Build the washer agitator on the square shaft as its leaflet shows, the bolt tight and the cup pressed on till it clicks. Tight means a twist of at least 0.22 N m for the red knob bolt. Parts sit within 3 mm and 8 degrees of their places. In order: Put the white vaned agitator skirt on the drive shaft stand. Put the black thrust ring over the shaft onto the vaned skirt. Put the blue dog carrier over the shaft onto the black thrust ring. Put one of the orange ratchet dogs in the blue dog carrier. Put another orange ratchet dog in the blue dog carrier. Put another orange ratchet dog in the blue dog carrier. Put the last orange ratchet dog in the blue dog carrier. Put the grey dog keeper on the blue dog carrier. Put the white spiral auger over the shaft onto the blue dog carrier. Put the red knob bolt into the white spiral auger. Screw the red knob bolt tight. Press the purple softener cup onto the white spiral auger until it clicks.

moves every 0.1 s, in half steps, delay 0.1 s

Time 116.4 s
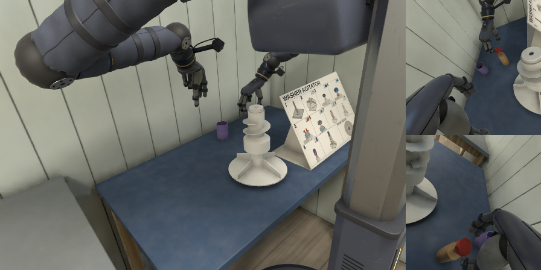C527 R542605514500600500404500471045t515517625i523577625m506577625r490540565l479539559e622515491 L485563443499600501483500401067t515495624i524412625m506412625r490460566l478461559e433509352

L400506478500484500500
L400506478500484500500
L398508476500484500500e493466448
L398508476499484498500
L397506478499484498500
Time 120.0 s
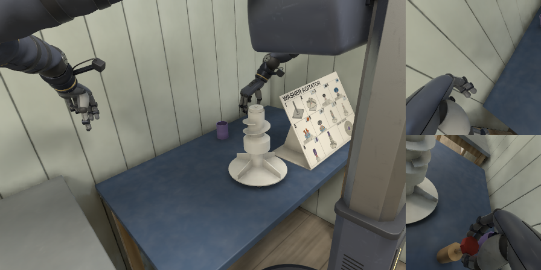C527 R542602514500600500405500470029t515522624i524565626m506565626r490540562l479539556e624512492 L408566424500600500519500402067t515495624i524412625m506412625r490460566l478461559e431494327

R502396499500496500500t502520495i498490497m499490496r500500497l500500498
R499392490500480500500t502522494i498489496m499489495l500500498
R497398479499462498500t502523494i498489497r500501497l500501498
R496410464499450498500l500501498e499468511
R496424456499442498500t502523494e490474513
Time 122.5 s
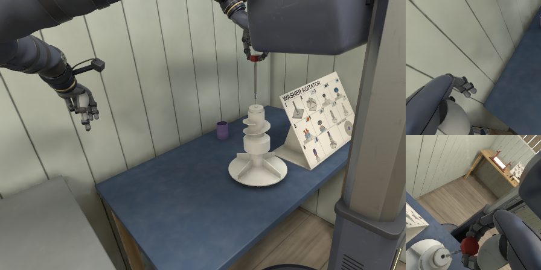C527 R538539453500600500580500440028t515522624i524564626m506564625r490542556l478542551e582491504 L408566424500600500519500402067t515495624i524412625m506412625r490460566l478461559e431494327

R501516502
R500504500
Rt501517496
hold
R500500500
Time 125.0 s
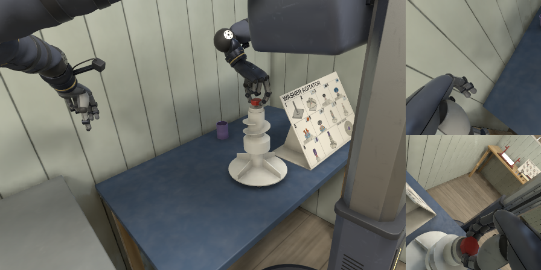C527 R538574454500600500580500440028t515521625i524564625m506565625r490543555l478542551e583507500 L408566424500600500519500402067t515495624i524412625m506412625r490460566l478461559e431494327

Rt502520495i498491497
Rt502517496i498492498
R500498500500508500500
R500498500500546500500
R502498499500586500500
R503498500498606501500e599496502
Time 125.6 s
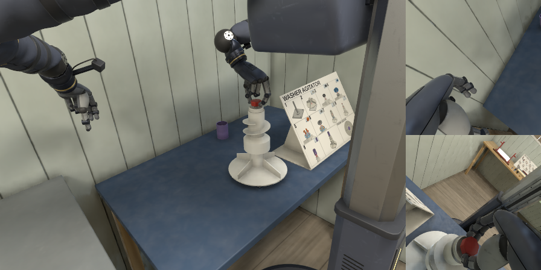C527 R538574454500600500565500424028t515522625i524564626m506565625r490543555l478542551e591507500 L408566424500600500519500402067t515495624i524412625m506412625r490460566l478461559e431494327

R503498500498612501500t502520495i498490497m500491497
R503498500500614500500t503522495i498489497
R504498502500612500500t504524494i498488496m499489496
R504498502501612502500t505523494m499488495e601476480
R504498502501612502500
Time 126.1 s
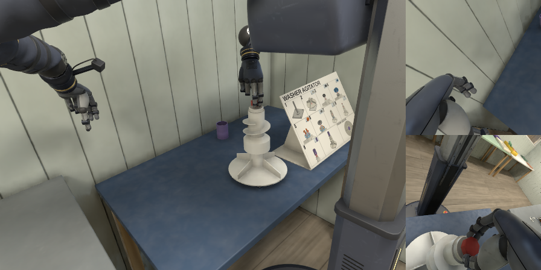C527 R538574454500600500469500405028t513523624i523564626m506566626r490543555l478542551e617504498 L408566424500600500519500402067t515495624i524412625m506412625r490460566l478461559e431493327

R504498502500604500500m500487495e580492471
R505498503498594501500e574518458
R507498502501588502500e565534450
R508500501502588499500
R508500501502584499500t504516496i498488496m500488495
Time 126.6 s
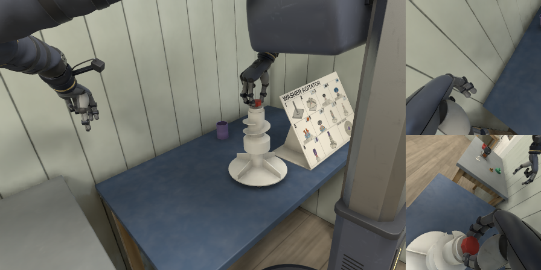C527 R537573454500600500407500464028t514524624i524566626m506567626r490543555l478542551e634509488 L408566424500600500519500402067t515495624i524412625m506412625r490460566l478461559e431493327

R507498502501562502500t501506499i499495499m500495498
R506498500501532502500t500499500i499500500m500499500
R506498500502502499500t499497500i500501500m500501500
R506500500502480499500t500496500i500502500m500502500
R504502499500454497500t500495500i500502499m500503499
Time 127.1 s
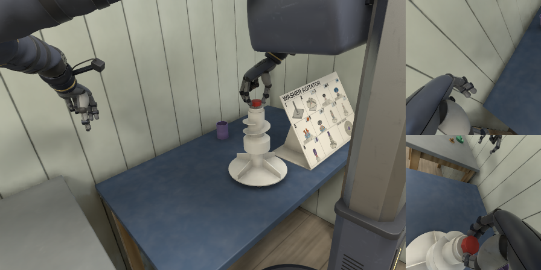C527 R538573454500600500400500493034t514522624i524570626m506571627r490543555l478542551e636512485 L408566424500600500519500402067t515495624i524412625m506412625r490460566l478461559e431493327

R504502499499430498500t500496500i500506499m500506498r500499502l500499501
R503500500500416500500t501498500i500506499r500498506l500498505
R501498502501414502500i500504499r500498504l500498504
R500498500498412501500m500499500r500499507l501499506
R497498500497406500500i500499500
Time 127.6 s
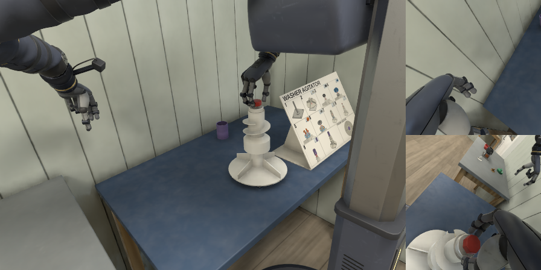C527 R538573454500600501423501436043t515519624i524576625m506577625r490541560l478539555e628506493 L408566424500600500519500402067t515495624i524412625m506412625r490460566l478461559e431494327

R497498500500398500500l501500504
R499500498500394500500r500500502l500500502
R500500500499392498500r500500502
R498500501499392498500l500500501e394512517
R497500500500392500500
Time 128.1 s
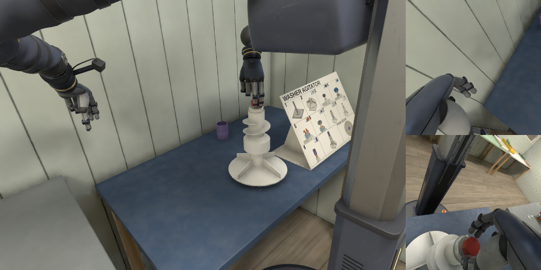C527 R538573454499600500506500400042t515519624i524575625m506575625r490541566l479539559e605510498 L408566424500600500519500402067t515495624i524412625m506412625r490460566l478461559e431493327

R499500498502392499500t500501500e393498510
R500500500502390499500
R500498500502390499500e404490498
R500498500502392499500t500503500i500497500m500497500e407476498
R500498500502392499500t500505500i500495500m500495500e402450502
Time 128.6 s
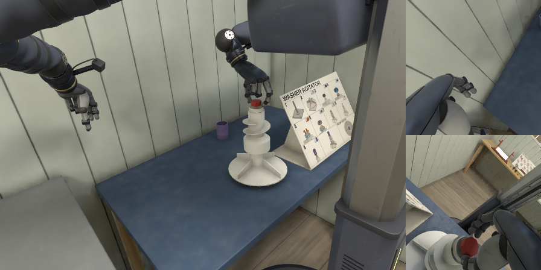C527 R538573454499600500591501459040t515519624i524574625m506574625r490541566l479539560e579508499 L408566424500600500519500402067t515495624i524412625m506412625r490460566l478461559e431493327

R500500500502398499500t500499500m500495500e405438499
R500498500502434499500t500499500i500495500m500495500
R502498499502474499500i500495500m500495500
R503500500m500495500
Ri500495500m500495500
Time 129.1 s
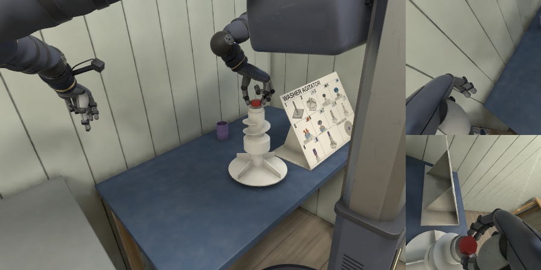C527 R538573454500600500600500508033t515519624i524567625m506567625r490541566l479539560e566500498 L408566424500600500519500402067t515495624i524412625m506412625r490460566l478461559e431494327

Ri499500500m500495500
Ri500501500m500495500
Rt500508499i499497499m500497499r500500499
R497500500t501516497i499492498m500494497r500500497l500500497
Rt502522495i499489497m500490495l501500497
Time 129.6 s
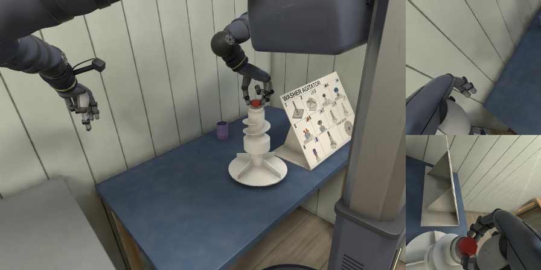C527 R538573454500600500600500507030t515520624i523566625m506564626r490541566l479539560e566500498 L408566424500600500519500402067t515495624i524412625m506412625r490460566l478461559e431494327

Rt501517497i499491498m500491496r500500497
Rr500500497l501501498
Rt501517496i499490497m500490496l500500498
R498500501500520500500t502526493i498486496m499487494r500500497l500500498e510496505
R500500500498562501500t504534488i497482494m499483492r499500497l500500498
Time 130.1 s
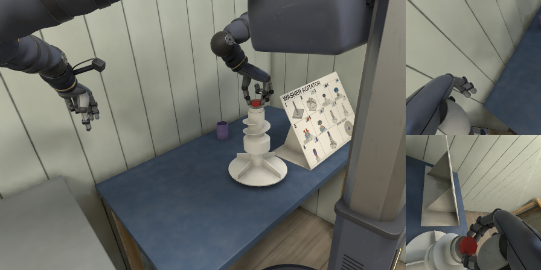C527 R538573454500600500600500502028t514522624i524565625m506564626r491541561l479540555e567500498 L408566424500600500519500402067t515495624i524412625m506412625r490460566l478461559e431494327

R500500500498594501500t505536487i497482493m499482491l500501498
R501500502500606500500i497481493r500501497l500501498
R501500502500608500500l500501498e585504514
R501500502500610500500r500501498l500501498
R503500500500610500500
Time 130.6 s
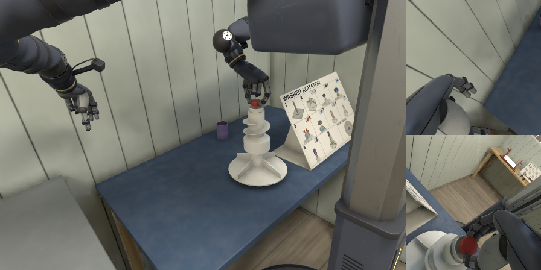C527 R537573454500600500569500428027t513523624i524564625m506564625r490541557l479541552e586502502 L408566424500600500519500402067t515495624i524412625m506412625r490460566l478461559e431493327

R504500502498608501500e606494501
R506500500498608501500t508535486r500501499
R507502502500610500500
R507502502500608500500
R508502501500602500500
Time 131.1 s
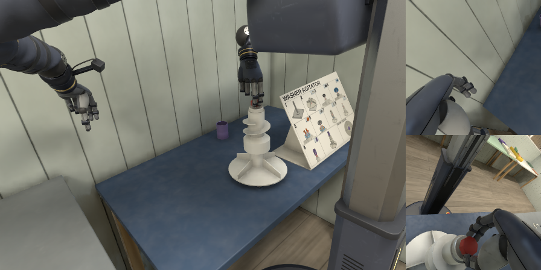C527 R537573454500600500477500403026t512523624i524564625m506564625r490542556l478541551e613501500 L408566424500600500519500402067t515495624i524412625m506412625r490460566l478461559e431494327

R508502501500598500500
R509502498500592500500t510535487m499481491e575508468
R510500497500588500500e572534455
R510502497499586498500e565550447
R512502495499586498500e548550449
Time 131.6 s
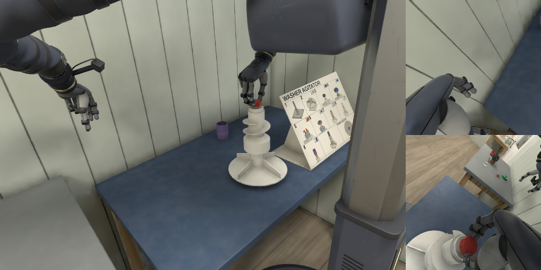C527 R537573454500600500411500454026t513524624i524565625m507565626r490542556l478541551e631506491 L408566424500600500519500402067t515495624i524412625m506412625r490460566l478461559e431494327

R510502494500578500500t507525493i497486495m499486494
R510500494500554500500t502507499i499495499m500495499
R508500494500526500500t500499500i500501500m500501500
R508502494500498497500t500497500i500501500m500502500
R506502495500476497500t500496499i500502499m500502499
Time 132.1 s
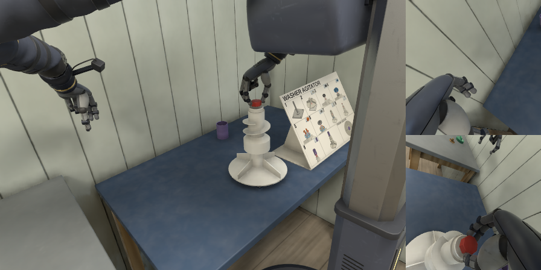C527 R537573454499600500400499498031t513523624i525568626m506568626r490542556l478541551e635512485 L408566424500600500519500402067t515495624i524412625m506412625r490460566l478461559e431494327

R506502495500448497500t500495500i500503500m500503499r500500501
R505502496500428500500t501495500i500506499m500506498r500498503l500499504
R502500499500418500500t501498501i499506500m500505499r500498506l500499503
R500498500500418500500t502500501i499503500m500504499r500499504l501498506e456476535
R500498500497416500500m500501500r500500503
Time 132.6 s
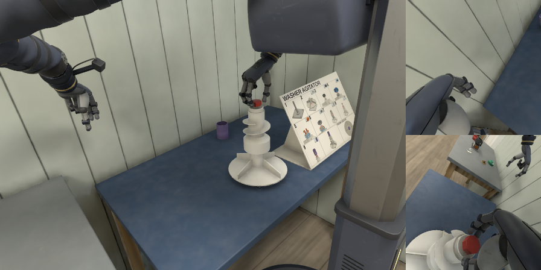C527 R538573454500600501415501447043t514518624i524575625m506575625r490540560l478540554e629505492 L408566424500600500519500402067t515495624i524412625m506412625r490460566l478461559e431494327

R500500500499408498500t501501500m500499500r500500502l501499504
R500500500499398498500r500500502l500500502
R499500498499392498500t500501500r500500502l500500502
R499500498497392500500r500500502
R500500497500392500500r500500502e398510516
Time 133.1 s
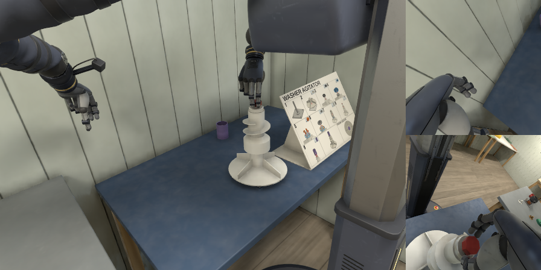C527 R538573454500600501487500401041t515519624i524574625m506575625r490541564l479539559e609508498 L408566424500600500519500402067t515495624i524412625m506412625r490460566l478461559e431494327

R500498497500392500500r500500502
R500498497502392499500
R502500499500392497500e395490503
R502500499500392497500
R500498500502392499500t500504500i500496500m500497501
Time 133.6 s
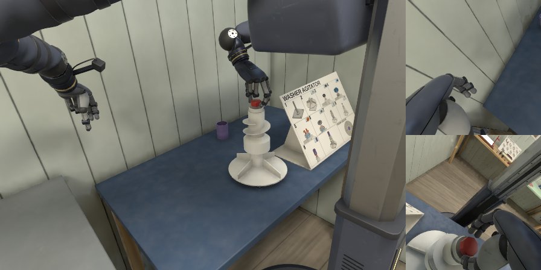C527 R538573454499600500575500434041t515519625i524574625m506575625r490541566l479539560e583507500 L408566424500600500519500402067t515495624i524412625m506412625r490460566l478461559e431494327

R502500499502392499500t500505500i500495500m500496501e410472493
R502500499502396499500t500505500i500495500m500495500e405440497
R500498500502432499500t500500499i500495500m500494500
R500498500502474499500t500499500i500495500m500494500e473480496
R503500500499496498500i500499500m500495500
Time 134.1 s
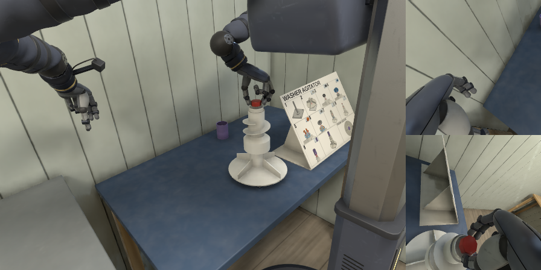C527 R537573454500600500600500507032t515522624i524569626m506568626r490541566l479539560e565499498 L408566424500600500519500402067t515495624i524412625m506412625r490460566l478461559e431493327

Rm500494499
R500502500500500500500t500501500i500498500m500499500
Rt501514497i499492498m500494497r500500499l500500499
R499500498500504500500t502524494i499488497m500491496r500500497l500500497
R500500500500540500500t502524493i498487496m500489495l501500497
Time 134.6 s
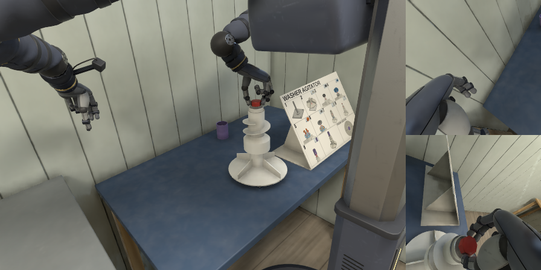C527 R538573454500600500600500507029t515522624i524567626m506565625r490541565l479539559e565499498 L408566424500600500519500402067t515495624i524412625m506412625r490460566l478461559e431493327

R500500500500582500500t502526492i498486496m499488495r500500497
R501500502500604500500r500500497l501501497e574508519
R504500502500608500500t503528491i498485495m499487494
R503500500500608500500t505531489i497484494m500485493r500500497
R503500500501608502500t507535487i497483494m500484493r499500497l500500498e600500509
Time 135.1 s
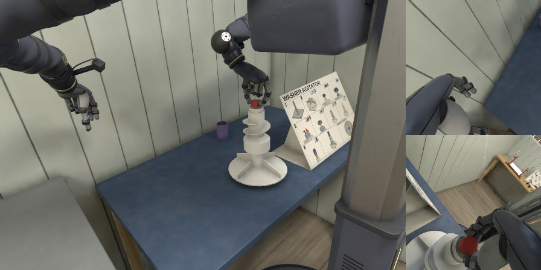C527 R537573454501600500569500427027t512523624i524565625m505564625r491541560l479540554e583502502 L408566424500600500519500402067t515495624i524412625m506412625r490460566l478461559e431494327

R504500502500608503500t508537486i497482493m500483492l500500498
R506500500498608501500r500501497l500500498
R506500500500608500500r500501498l500501498e607490493
R508502501500608500500
R508502501500604500500t510536486r500501499
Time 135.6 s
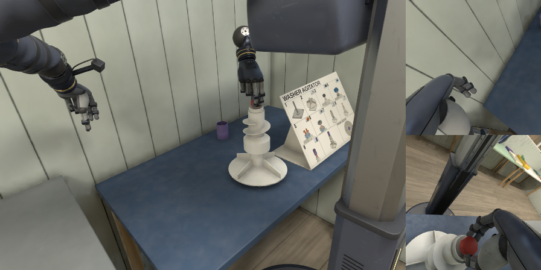C527 R537573454500600500486500401026t511524624i524565625m506564625r490541557l479541552e610500501 L408566424500600500519500402067t515495624i524412625m506412625r490460566l478461559e431494327

R508502501500600500500
R509500498500594500500e576500472
R510502497500590500500t511535486r499501499l500501500e574522461
R509502495500586500500e568544450
R510502494502584499500e557554446
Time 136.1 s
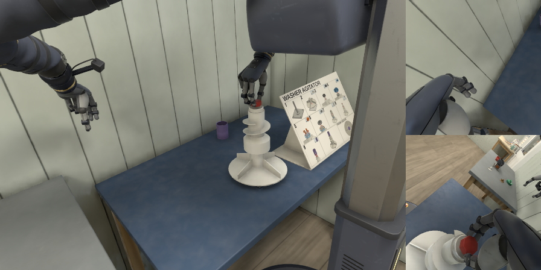C527 R537573454500600500415500448026t512525624i524566625m506565625r490542556l478542551e630503493 L408566424500600500519500402067t515495624i524412625m506412625r490460566l478461559e431493327

R510502494502584499500t510534487
R508500494500568500500t505516496i498490498m500491497
R508500494500540500500t499499500i500499500m500499500
R506500492500510500500t499498500i500501500m500501500
R505500493499486498500t500496500i500502500m500502500
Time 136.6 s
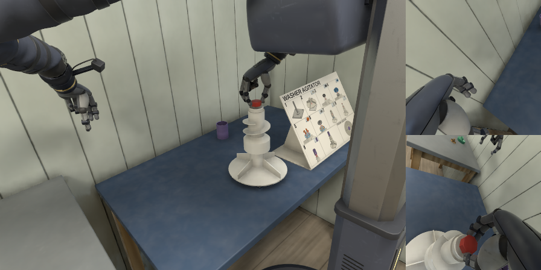C527 R537573455499600500400499501029t512524624i525568626m506567626r490543556l478542551e635511485 L408566424500600500519500402067t515495624i524412625m506412625r490460566l478461559e431493327

R506502495500460497500t500496500i500502499m500502499
R505502496502436499500t501494500i499506499m500505499r500499502l500499502
R503500497500424500500t502496500i499506499m501505499r500499504l500499503
R500498500500418500500t502498500i499504500r501497505l501498506
R498498501500416500500t502500501r500499506l500499504
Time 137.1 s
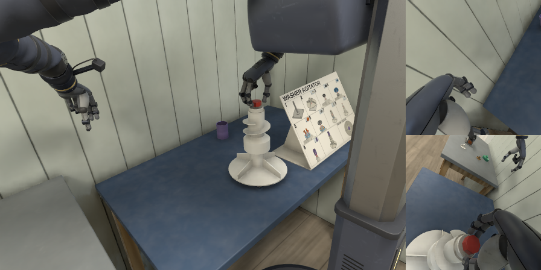C527 R538574454500600501414501448043t514518624i524575625m506575625r490541560l478541554e630505492 L408566424500600500519500402067t515495624i524412625m506412625r490460566l478461559e431493327

R499498498500410500500i500499500m500499500r500500504l500500503e441492532
R499500498498402501500i500499500r500501503l500500502
R499500498498396501500t501501500r500500502
R499500498500394500500r500500502
R499498498500394500500l501500501
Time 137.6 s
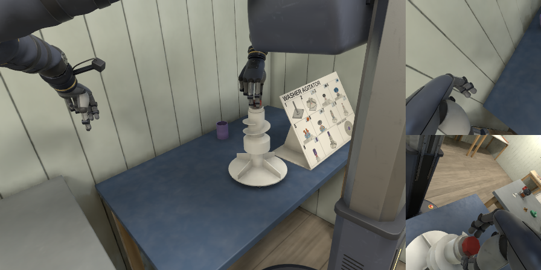C527 R538574454499600500476500403041t515519625i524574625m506574625r490541564l478540558e611506498 L408566424500600500519500402067t515495624i524412625m506412625r490460566l478461559e431493327

R499498498500394497500r500500501
R499500498502394499500l501499501e394504509
R500500500502394499500e395492506
R500500500502394499500e399486502
R500500500502394499500
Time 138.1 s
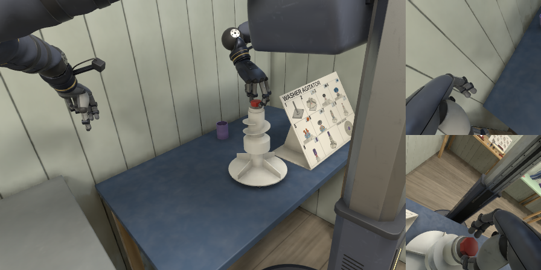C527 R538573454499600500566500425041t515519624i524574625m506574625r490540566l479539559e585506500 L408566424500600500519500402067t515495624i524412625m506412625r490460566l478461559e431493327

R501500502502394499500
R500500500502394499500e414472492
R499500498500394500500e405442494
R500498500500394500500e413438490
R500498500502396499500t500505500i500496500m500495500e425446485
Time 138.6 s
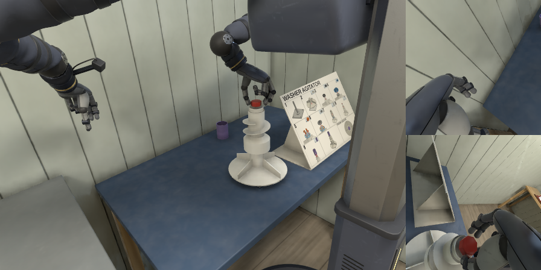C527 R538574454500600499599501512041t515519624i524574625m506574625r490540566l479539559e563497498 L408566424500600500519500402067t515495624i524412625m506412625r490460566l478461559e431494327

R501500502503398500500
R503500500500420500500i500496500
R502498499500460500500t499504500i500496500m500495500
Rt499499500i500496500
Ri500501500m500495500
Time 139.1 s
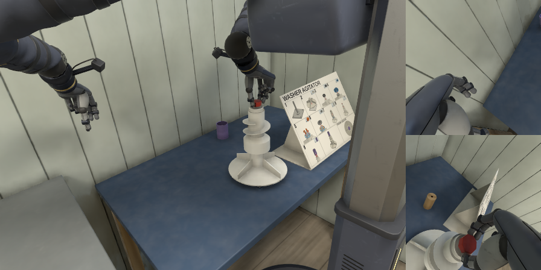C527 R538573454500600500571500570031t515523625i524570625m506568625r490540566l479539559e555491495 L408566424500600500519500402067t515495624i524412625m506412625r490460566l478461559e431494327

Rt500501500i499500500m499500500
R500500500500524500500t501517496i499493498m500494497r500500499l500500499
R500500500500566500500t503528492i499487497m499489495r500500497l500500497
R500502500500594500500t503524493i499489497m500490496
R500502503500604500500t505526492i498488497m500489496r500500497
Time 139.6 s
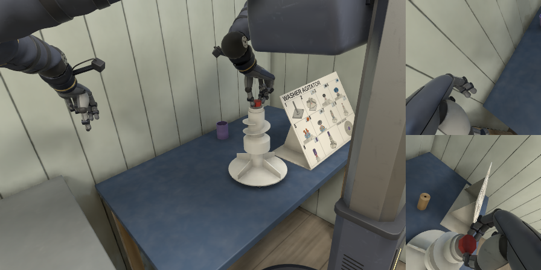C527 R538573453500600500589500545026t513526624i524568625m506565624r490540564l479539558e559495497 L408566424500600500519500402067t515495624i524412625m506412625r490460566l478461559e431494327

R501500504500606500500t506529489i498486496m500488495r500500497l501501498e559514520
R504500505500606500500t507533487i498484495m500486494l501501498
R504502505500606500500t508536485i498483495m499485494r500500497l501501498
R507502505500608500500r500500497l500500498e586508518
R507500505500608500500t510536485l500500498e592502516
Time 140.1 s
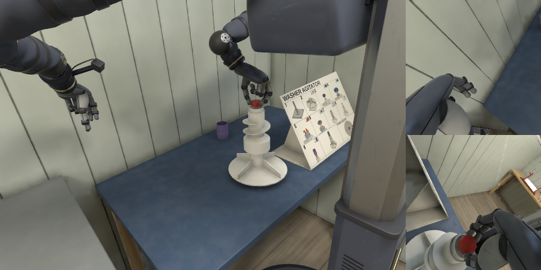C527 R537573453500600500588500453025t511526624i525567625m506564624r490540560l479540554e577498502 L408566424500600500519500402067t515495624i524412625m506412625r490460566l478461559e431494327

R508500504500606500500r500501497l500500498e598502511
R510500502500606500500e605500506
R511500501500606500500e608496500
R512502498500606500500t512536485i496483494m501485493r499501499l500501499e608494495
R512502498500606500500e606490489
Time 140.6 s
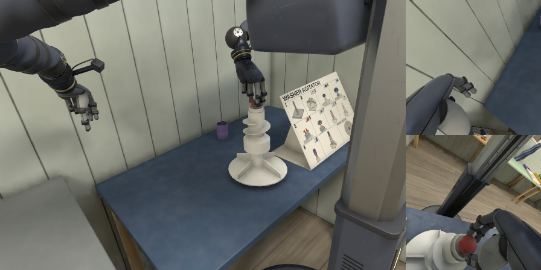C527 R536573454500600501501501400024t510527624i525567625m505564624r490541557l479540552e602498503 L408566424500600500519500402067t515495624i524412625m506412625r490460566l478461559e431494327

R513502497500604500500e599488484
R513502497500598500500t513536485i497482494r500502499l500501499
R513502494499592498500
R512502492497588500500e574518466
R512502490497586500500e573544453
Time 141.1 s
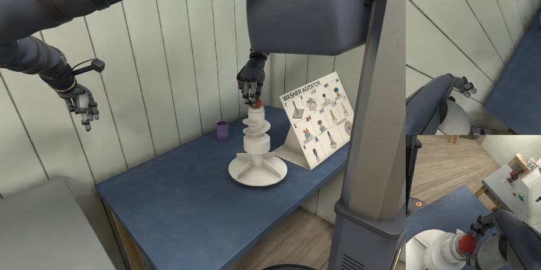C527 R536573455500600501423500436025t513526624i524568625m505564624r490543556l478542551e624497498 L408566425500600500519500402067t515495624i524412625m506412625r490460566l478461559e431494327

R512502490499582498500e559550452
R511502488500580497500
R510502487499576498500t509527490i498485495m500488495 L502498496
R507502486498554501500t503509498i499494499m500496499
R504502486498526501500t499499500i500501500m500501500
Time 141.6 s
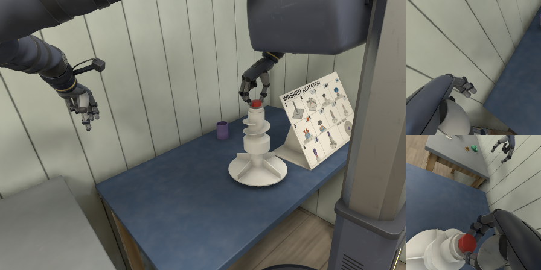C527 R537573455500600501400500494025t513527624i524569625m505565625r490543556l478542551e634508488 L408566425500600500519500402067t515495624i524412625m506412625r490460566l478461559e431493327

R504502486499500498500t500497500i500501500m500502500
R504502489499478498500t501496500i500503500m500503500
R503502492499450498500t501496500i500503500m500502500
R505500496500430497500t501493500i500506500m501505499r500498504l500498504
R502500499500422500500t502495500i500503500m502504499l500499503
